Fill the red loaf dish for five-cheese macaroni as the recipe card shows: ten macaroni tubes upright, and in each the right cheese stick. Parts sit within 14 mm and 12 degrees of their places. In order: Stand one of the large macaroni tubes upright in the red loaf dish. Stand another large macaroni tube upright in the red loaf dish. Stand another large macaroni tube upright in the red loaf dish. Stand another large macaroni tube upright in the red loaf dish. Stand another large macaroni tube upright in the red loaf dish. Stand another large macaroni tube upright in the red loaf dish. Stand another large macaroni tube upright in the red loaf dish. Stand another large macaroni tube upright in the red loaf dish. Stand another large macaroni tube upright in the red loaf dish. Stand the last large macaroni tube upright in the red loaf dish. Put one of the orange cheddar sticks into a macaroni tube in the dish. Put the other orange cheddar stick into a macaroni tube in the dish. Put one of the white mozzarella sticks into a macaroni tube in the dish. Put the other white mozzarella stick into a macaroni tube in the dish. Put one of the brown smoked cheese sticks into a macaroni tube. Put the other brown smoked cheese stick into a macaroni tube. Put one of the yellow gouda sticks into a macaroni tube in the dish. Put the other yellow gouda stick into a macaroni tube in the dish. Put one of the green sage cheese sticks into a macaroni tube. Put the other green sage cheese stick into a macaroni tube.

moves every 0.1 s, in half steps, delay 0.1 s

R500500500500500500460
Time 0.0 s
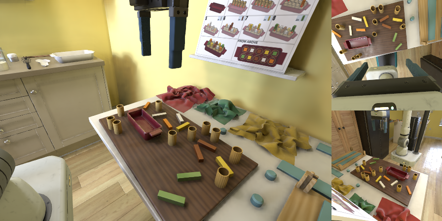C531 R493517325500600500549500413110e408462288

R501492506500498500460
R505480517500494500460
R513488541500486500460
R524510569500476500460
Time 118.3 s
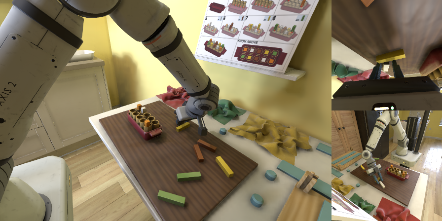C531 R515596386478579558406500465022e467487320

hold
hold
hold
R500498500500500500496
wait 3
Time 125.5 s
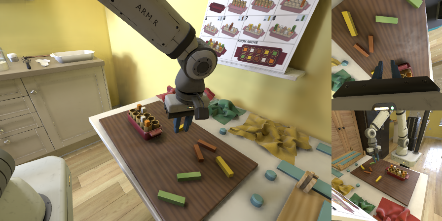C531 R511576342492596527403500474021e442468300

R564532459555516508500
R548538468544512506500
R532540479532508504500
R516534491520506502500
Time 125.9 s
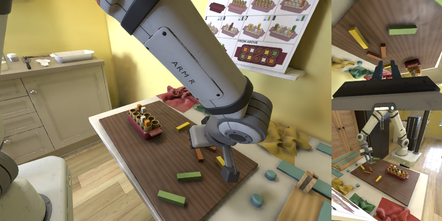C531 R524583333490576564401500485021e462477291

R507524497512504500500
R500512502
hold
hold
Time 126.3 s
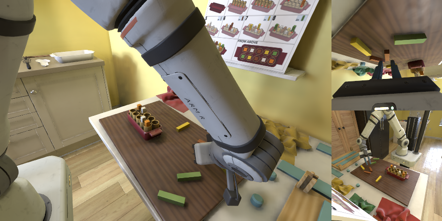C531 R526587333492571570401501487021e465479290

hold
hold
R498516502500504502509
R495532503502508502500
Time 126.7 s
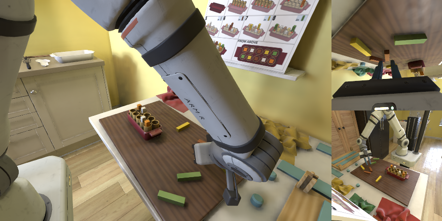C531 R526587333492571570401501488021e465479290

R495540503
R500534502
R500524500
R500516500
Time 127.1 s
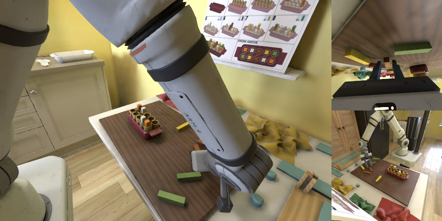C531 R525595333493570571400500491030e468482290

hold
R500502500
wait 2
R500500500500500500482
hold
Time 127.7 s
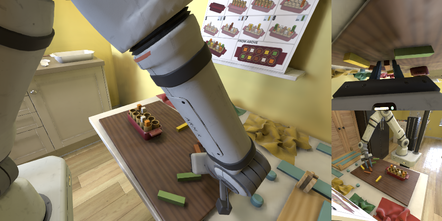C531 R525596333493570571400500491030e470483290

hold
hold
hold
hold
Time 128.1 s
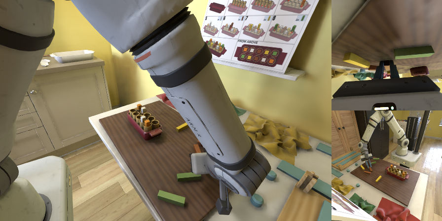C531 R525596333493570571400500491015e470483290

hold
R498498500500500500496
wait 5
R500482500498500500500
R498460502494500499500
R488428508482494499500
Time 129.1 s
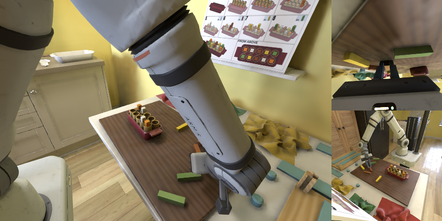C531 R525595333493571571400500491015e469482290

R476408518466488496500
R459406535450482493500
R444416549441480489500
R434434559435480488500
